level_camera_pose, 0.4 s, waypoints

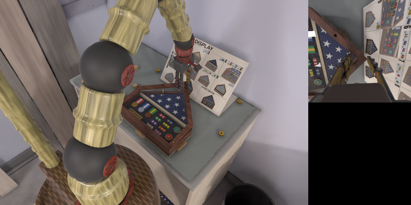R 150 762 823, 11 99 12, 69 -16 71, 51. Base. Camera 909, 0 74 67, 100 0 0
R538691456511599512569484571051 B500500500

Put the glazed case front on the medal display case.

R538692456511599512569484571030
